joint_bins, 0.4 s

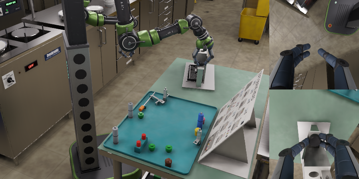R joints 9 1 108 -8 -71 -167, 517 -302 1056, -2 1 -100, -93 37 2, 22, tips 0 -20 145, 12 21 147, -12 19 146. L joints 2 -27 109 0 -110 0, 249 227 911, 19 1 -98, -98 -4 -19, 20, tips 0 19 145, 12 -18 147, -12 -18 147. Torso joints 841. Base. Camera -266 -1610 1772, 25 82 -51, 96 -29 0

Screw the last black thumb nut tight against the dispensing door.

124 130 127 109 122 155 13 128 130 127 128 126 127 128 126 127 128 128 128 128 128 128 42 128 128 128 128 128 128 128 128 128 128 128 128 128
